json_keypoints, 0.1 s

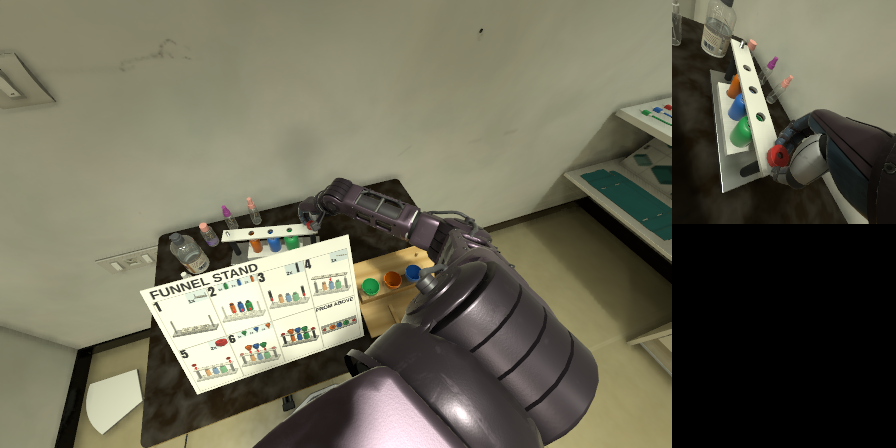R 501 -318 131, 0 0 -100, 100 10 0, 21, tips 8 21 104, 20 56 105, 4 54 104, -8 33 52, -18 33 47. Base. Head -42 52. Camera 106 -54 742, 45 -41 -79, -68 -74 0
{"arm": {"points": [500.8, -318.1, 251.3, 480.0, -319.8, 131.3, 521.3, -315.8, 131.2], "thumb": [8.2, 21.2, 103.7], "index": [20.5, 56.2, 105.0], "middle": [4.3, 54.4, 104.1], "ring": [-8.2, 33.3, 51.7], "little": [-17.5, 32.7, 47.1]}, "base": [0.0, 0.0, 0.000], "head": [-0.741, 0.914]}

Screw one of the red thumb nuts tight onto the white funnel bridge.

{"arm": {"points": [501.3, -316.8, 250.8, 479.3, -326.4, 130.8, 522.7, -306.4, 130.7], "thumb": [10.4, 18.7, 103.8], "index": [21.0, 61.2, 105.0], "middle": [4.3, 58.4, 104.1], "ring": [-8.3, 33.5, 51.7], "little": [-17.1, 32.8, 47.7]}, "base": [-0.1, 0.1, 0.000], "head": [-0.740, 0.914]}
